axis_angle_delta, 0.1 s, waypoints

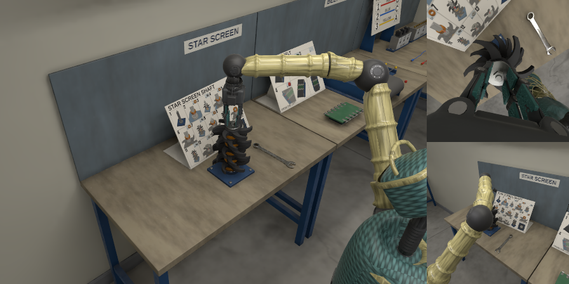R 732 -284 274, 0 0 -100, -96 -28 0, 31. Base. Camera 212 806 1062, 39 -70 -60, -87 -49 0

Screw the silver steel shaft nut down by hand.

position: 0.0 0.0 0.0; rotation: 0.00 0.00 1.00 26.9
base: 0.0 0.0 0.0
